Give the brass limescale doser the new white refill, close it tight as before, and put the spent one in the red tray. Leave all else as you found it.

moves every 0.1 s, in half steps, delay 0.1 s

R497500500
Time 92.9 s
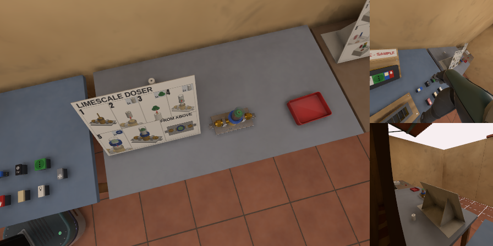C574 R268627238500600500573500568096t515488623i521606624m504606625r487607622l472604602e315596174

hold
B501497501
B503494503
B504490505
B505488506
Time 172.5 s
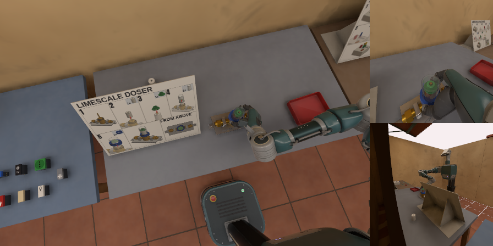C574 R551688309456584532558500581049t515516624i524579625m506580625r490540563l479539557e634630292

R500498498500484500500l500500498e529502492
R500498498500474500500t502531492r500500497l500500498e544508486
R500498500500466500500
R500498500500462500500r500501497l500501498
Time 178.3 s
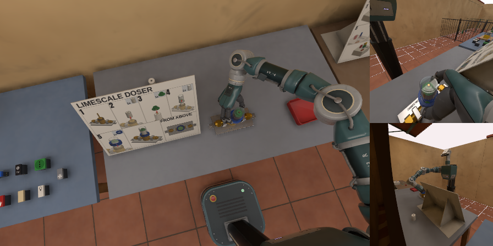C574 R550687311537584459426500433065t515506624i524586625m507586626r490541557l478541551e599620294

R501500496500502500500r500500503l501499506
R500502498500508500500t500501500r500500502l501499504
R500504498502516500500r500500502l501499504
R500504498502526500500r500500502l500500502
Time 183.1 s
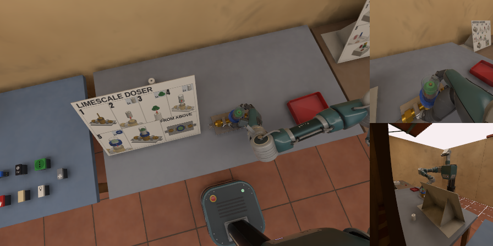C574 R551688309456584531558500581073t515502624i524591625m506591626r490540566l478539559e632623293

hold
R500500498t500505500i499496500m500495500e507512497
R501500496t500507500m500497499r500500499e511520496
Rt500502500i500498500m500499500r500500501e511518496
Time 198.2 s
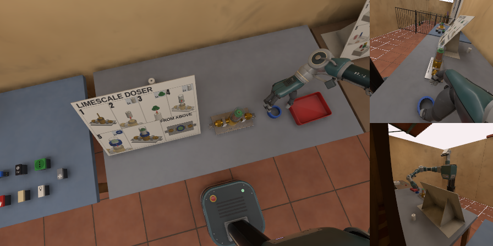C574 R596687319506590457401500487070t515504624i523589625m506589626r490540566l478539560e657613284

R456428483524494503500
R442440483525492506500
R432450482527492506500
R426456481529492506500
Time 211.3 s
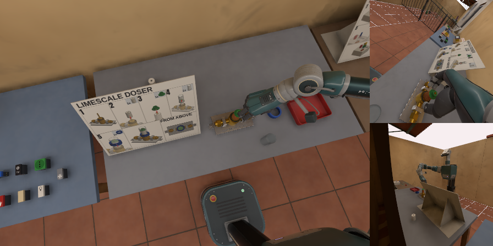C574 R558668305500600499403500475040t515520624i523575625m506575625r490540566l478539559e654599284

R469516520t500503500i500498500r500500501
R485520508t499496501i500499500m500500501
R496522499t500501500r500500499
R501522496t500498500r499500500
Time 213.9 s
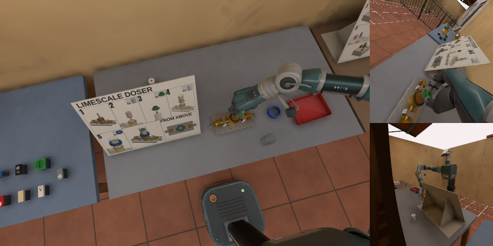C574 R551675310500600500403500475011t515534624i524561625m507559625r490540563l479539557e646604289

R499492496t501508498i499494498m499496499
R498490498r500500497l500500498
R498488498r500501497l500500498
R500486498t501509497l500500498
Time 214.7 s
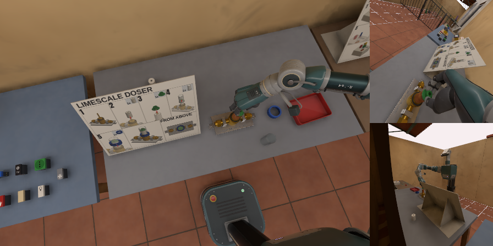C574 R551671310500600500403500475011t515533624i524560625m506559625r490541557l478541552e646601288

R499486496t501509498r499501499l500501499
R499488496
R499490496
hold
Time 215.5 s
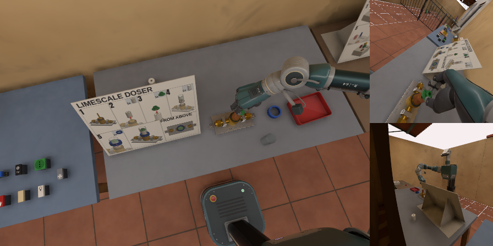C574 R551668309500600500403500475011t515533624i524560625m506559625r490542556l478542551e647600288

R512510435
R515522423
R513542425
R510558433
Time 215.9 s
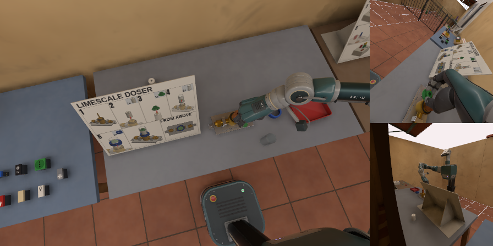C574 R554671296500600500403500475011t515533624i524560625m506559625r490542556l478542551e651598285

R507566436
R507564438e491506505
R505564450
R501564468
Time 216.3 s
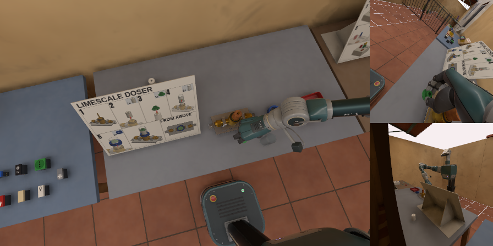C574 R556685284500600500403500475011t515533624i524560625m506559625r490542556l478542551e652600285

R499564478
R500560484
R500544488
R499530492
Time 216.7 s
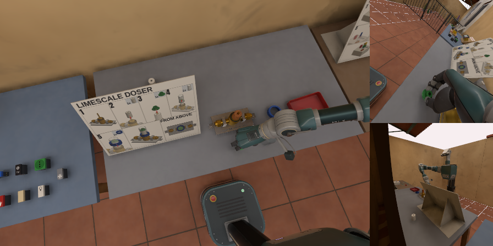C574 R556698280500600500403500475011t515533624i524560625m506559625r490542556l478542551e647604288

R499522496
R498518498
R498514500
R498510498
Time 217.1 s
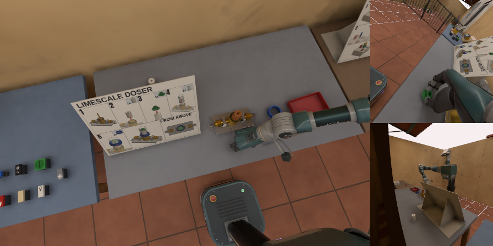C574 R556702280500600500403500475011t515533624i524560625m506559625r490542556l478542551e645606289

hold
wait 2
R498502498
Rt501507498i498495499m500497499r500501500
Rt500502500i499498500m500499500
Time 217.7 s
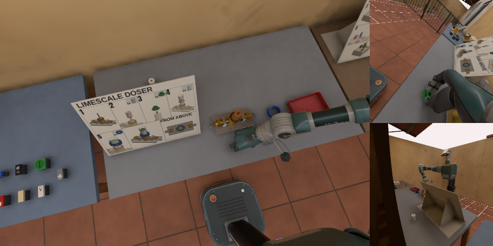C574 R556703280500600500403500475011t515533624i524560625m506559625r490542556l478542551e645607289

Rt500499500i500501500m500501500r500499500
Rt500499500m500501500r500499500
Rt500499500i501502500m500502500
Rt500498500i500503500m500503500
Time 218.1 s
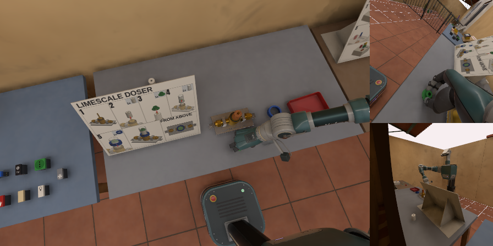C574 R556703280500600500403500475014t515531625i524561626m506560625r490542556l478542551e645607289

Rt500495500i500506500m500507500r500500501l500499501
Rt500494500i500506500m500508500r500498503
Ri500504500r500499506l501498505
Rr500499504l501499503
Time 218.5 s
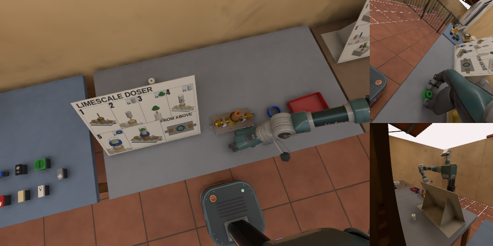C574 R556703280500600500403500475025t515527625i524567626m506566625r490541557l478541551e645607289

Rr500500503l501499506
Rr500500502
Rr500500502l500499504
Rr500500502l500500502
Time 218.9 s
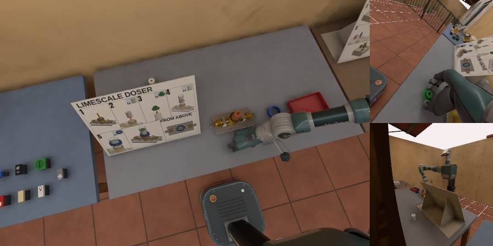C574 R556703280500600500403500475029t515525625i524569626m506569625r490540563l479539558e645607289

Rr500500502
Rr500500502
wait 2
R499492496
R499482496
R498468498
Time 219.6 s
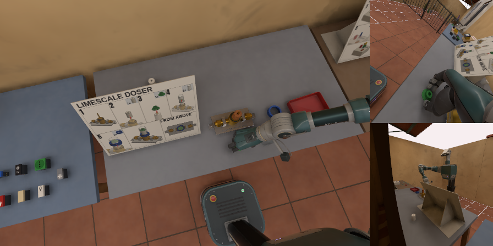C574 R556702280500600500403500475029t515525625i524569626m506569625r490540566l478539560e645606289

R498458500t500498500i499502500m501502500
R497438508
R496422516
R493414523t500497500i500503500m500502500
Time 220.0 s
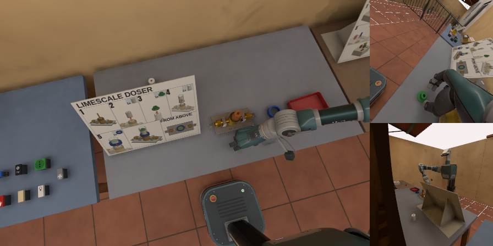C574 R556694281500600500403500475032t515523625i523570626m507571626r490540566l478539560e648603288

R492420529t500498500i500502500
R489428545t500497500i500503500m500503500
R489436559m500502500
R488446567t500496500i500504500m500504500
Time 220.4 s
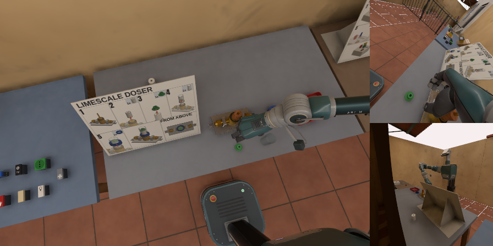C574 R554676289500600500403500475038t515520625i523573626m507573626r490540566l478539560e652598285

R486456567t500498500i500501500m500501500
R486478567t500497500i500503500m500503500
R487500563i500501500
R489516545i500502500
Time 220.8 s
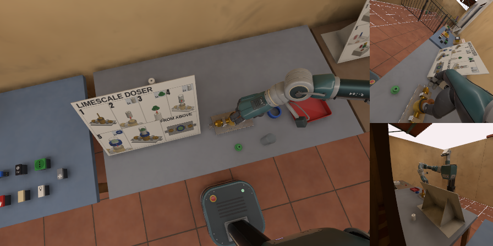C574 R552669304500600500403500475044t515517625i523576626m507577626r490540566l478539560e648600287

R492524525
R497532510
R498538502
R498538498
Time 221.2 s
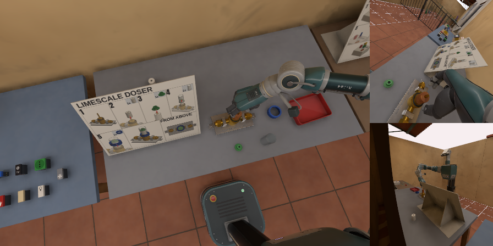C574 R551673309500600499403500475046t515516625i523578626m507578626r490540566l478539560e646603288

R498536498
R498528498
R499520496
R501510496
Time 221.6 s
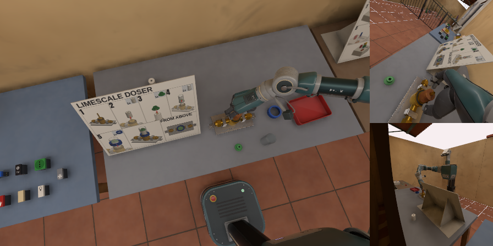C574 R551681310500600500403500475046t515516625i523578626m507578626r490540566l478539560e645606289

hold
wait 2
Rt500504500i500497500m500497500
Ri500498500m500498500
Rt501509499i500496499m499496499r500500499l501500498
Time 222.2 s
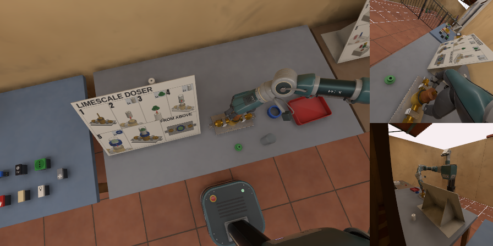C574 R551682309500600500403500475045t515517625i523577626m507577626r490540566l478539560e645607289

R498498498t500502500i500498500m500498500r500500501l501500500
Rt500506499i500496500m500496499r500500499l500500499
Rt499500500i500499500m500498500r500500501l500500501
Rt500503500i500495500m500495500
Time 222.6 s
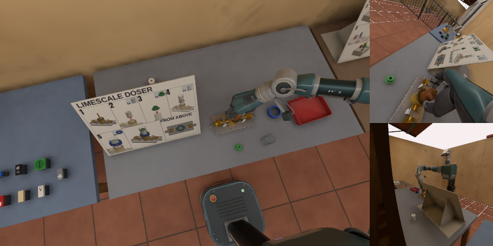C574 R551682309500600500403500475035t515523624i523573625m506573625r490540566l479539559e645607289

Rt500502500i500495500
Rt500503500m500495500
R498500498t500503500i500495500m500495500
Rt500500501i500495500m500500501
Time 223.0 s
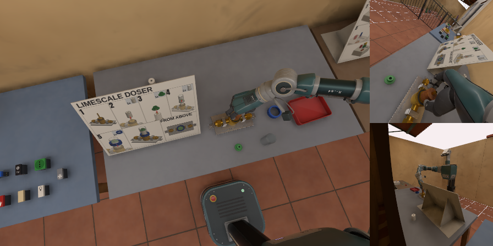C574 R551682309500600500403500475026t515526624i523567625m506568625r490540566l479539560e645607289

Rt500498500i500495500m500501500
Rt501506498i500498499m500497498r500500499l500500499
Rt501512497i499496498m500494498r500500497l500500497
Rt501508499i499497499m500496499l501500497
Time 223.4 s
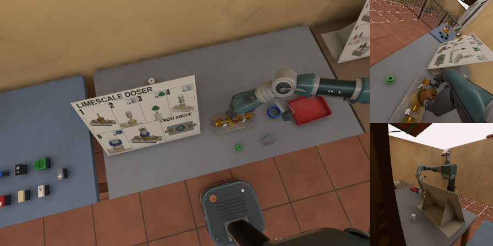C574 R551682309500600500403500475024t515526624i524565625m506567625r490540566l479539559e645607289

R498496498t500508499i499496499m500495499r500500497
R498492500t500510498i499495499r500500497l501501498
R498488500t500511497i499494498m499494498r500500497l500500498
R498484500r500500497l500500498
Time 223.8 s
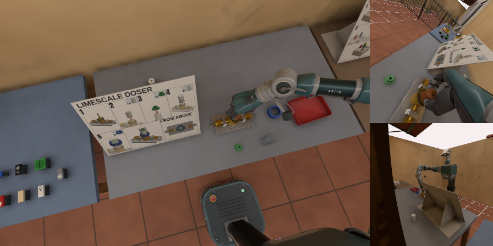C574 R551682310500600500403500475023t515527624i523565625m507566625r490540562l479540556e645607289

R498480498r500500497l500500498
R498478498t500513496i499493498m500493497l500501498
R498476498t500514496i499492498m500492497r500501498l500501498
R498474498t500515496r500501498l500501498
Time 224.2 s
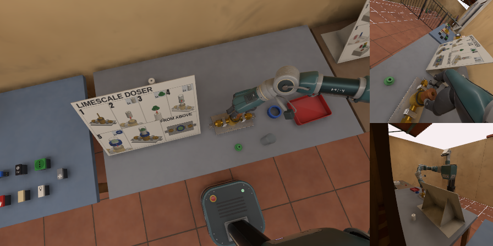C574 R551678310500600500403500475023t515528624i523565625m506566625r490540559l479540553e646605289

R498474498m500492497
R498476498r500501499l500501499
R498476500
R498476500t500512496i499494498m500493497r499501499
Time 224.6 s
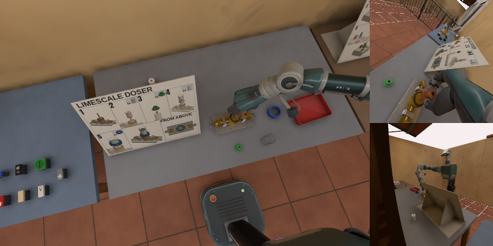C574 R551673309500600500403500475022t515528624i523565625m506566625r490541557l478541551e646603288

R498474498t500510498i500495499m500494498r499501499
R500474498r500502499
R498476498
R498478498r500501500
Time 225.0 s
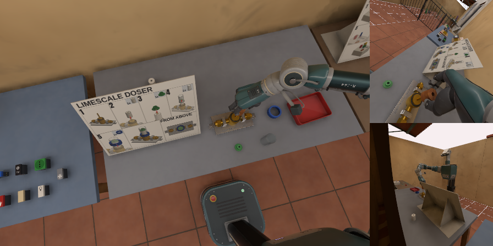C574 R551668310500600500403500475023t515527624i524564625m506566625r490542556l478542551e647601288

R499480496
R499484496
hold
hold
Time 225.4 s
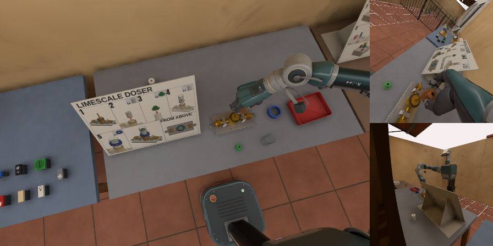C574 R551664310500600500403500475023t515527624i524564625m506566625r490543556l478542551e647599287

hold
R515500492
R536500487
R561498481e554498474
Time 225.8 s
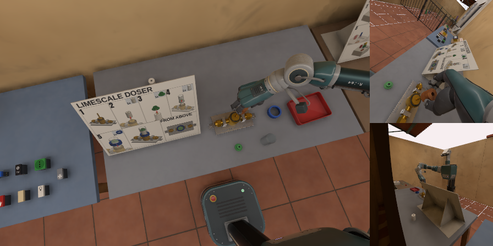C574 R553664309500600500403500475023t515527624i524564625m506566625r490543556l478542551e648599287

R576498475
R585502474
R584508476t501511497i499496499
R582514476
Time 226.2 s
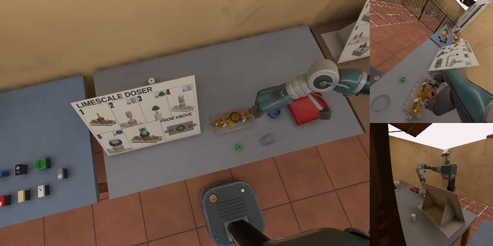C574 R572665304499600500403500476023t515527624i524564625m506566625r490543556l478542551e666600277

R580518475t501512497
R582522476t501510497
R584522476
R582522476
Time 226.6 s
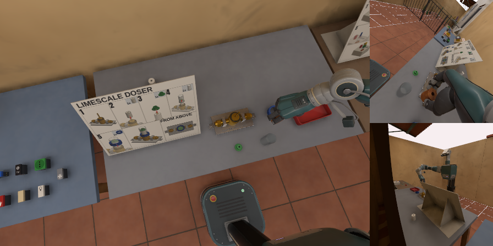C574 R587669300499600500403500476023t515527624i524564625m506566625r490543556l478542551e676604268

R580520475
R576522477
R570526476t501511497
R555538482
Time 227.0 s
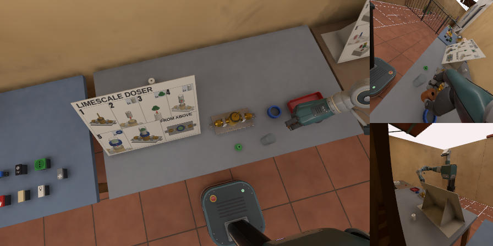C574 R604673295499600500403500475023t515527624i524564625m506566625r490543556l478542551e687609255

R540552488
R529560494t500510498
R523560495
R514558498
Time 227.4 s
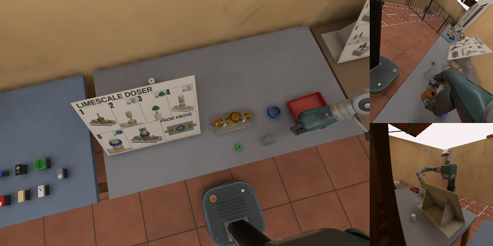C574 R614686293500600500403500475023t515527624i524564625m506566625r490543556l478542551e691614248

R506554499e494504511
R500544498t501512497e494502515
R498532498t501513496i499495498m500493497e496502512
R498524498t501511497e497504508
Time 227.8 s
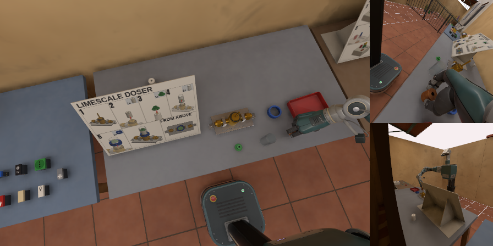C574 R615695293500600500403500475023t515527624i524564625m506566625r490543556l478542551e690614250

R498518498i499496499m500494498e499504506
R498514498e497502504
R498508498
R498504498
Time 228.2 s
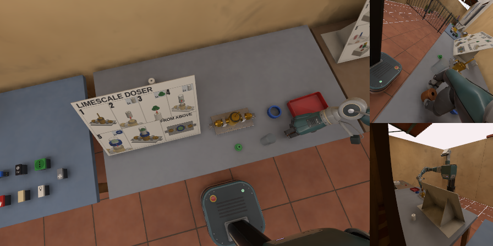C574 R615699293500600500403500475023t515527624i524564625m507566625r490543556l478542551e689615252

hold
hold
Rt500508498i499497499m500495498
Rt500503500i500499500m500498500
Rt500499500i500501500m500501500
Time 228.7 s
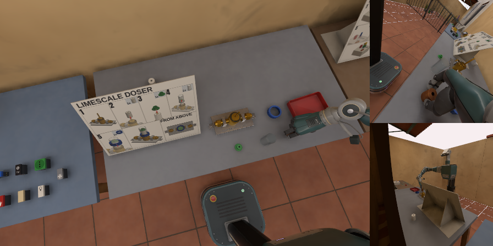C574 R615700293500600500403500475023t515527624i524564625m507566625r490543556l478542551e689615252

Rt500499500i500501500
Rt500499500i500502500m500502500
Rt500498500i500503500m500503500
Rt500494500i500507500m500506500r500499501l500499501
Rt500493500i500508500m500506500r500500503l500500503
Rt500495500r500499504l500499504
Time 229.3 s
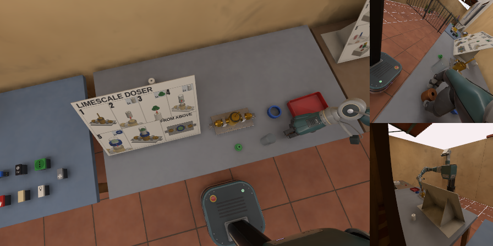C574 R615700293500600500403500475032t515523624i524569625m507571625r490543556l478542551e689615252

Rr500497505
R498498498i500502500m500502500r500497504l501497504
R498490498t500499500r500498504l501498503
R499478496t500498500i500502500m500502500r500500502l501499503
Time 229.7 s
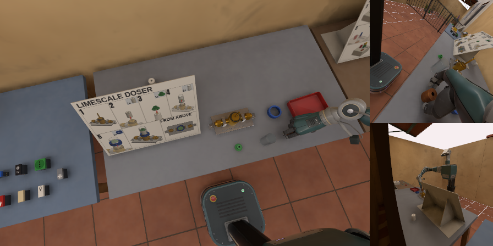C574 R615700293500600500403500475042t515518624i524575625m507575625r490540562l478540556e689615252

R499460496r500500502
R499450496
R498464498r500501502l500500501
R498486498
